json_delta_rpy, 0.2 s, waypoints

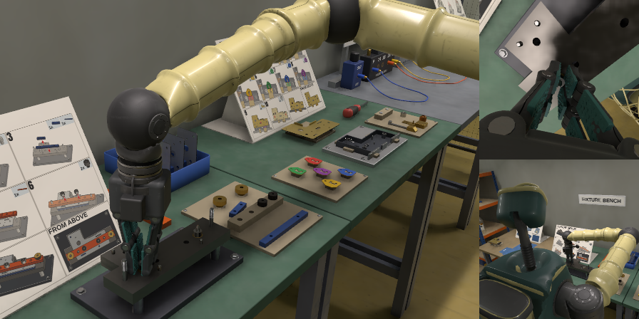R 671 200 93, 0 0 -100, -90 -43 0, 9. Camera 186 718 594, 47 -77 -42, -84 -54 5

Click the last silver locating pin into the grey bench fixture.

{"arm": {"position": {"x": 0.2, "y": -0.1, "z": -4.5}, "grip": 0.00}}
